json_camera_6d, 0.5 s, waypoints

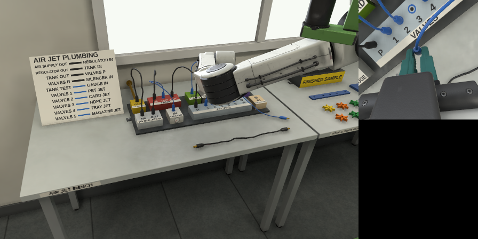R 181 -89 1238, 4 57 82, 98 13 -14, 12. Base. Camera 755, 2 -82 -57
{"arm": {"position": [0.181, -0.089, 1.238], "rotation": [0.184, -0.809, 0.558, 0.982, 0.127, -0.139], "gripper": 0.012}, "base": [0.000, 0.000, 0.000]}

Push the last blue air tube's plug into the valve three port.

{"arm": {"position": [0.199, -0.105, 1.310], "rotation": [-0.028, -0.955, 0.296, 0.999, -0.013, 0.052], "gripper": 0.000}, "base": [0.000, 0.000, 0.000]}
